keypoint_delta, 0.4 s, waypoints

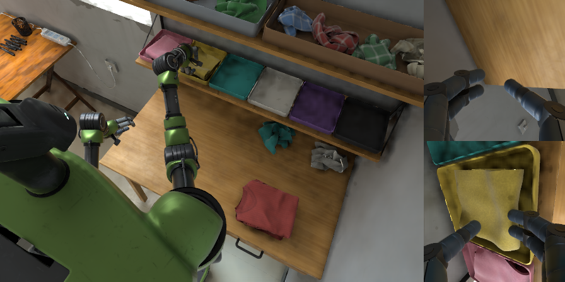R -69 848 883, 26 83 50, -40 56 -72, 34, tips 0 -26 145, 12 25 146, -12 25 147. L -368 1045 685, 52 64 57, -66 72 -21, 25, tips 0 21 145, 12 -20 146, -12 -20 146. Base. Camera 2017, 1 86 50, 100 -1 0

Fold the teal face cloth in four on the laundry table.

R482458466498502495501497502t500500500i500500500m500500500 L500500500497503499503497501t500501500i500500500m500500500 B500500500
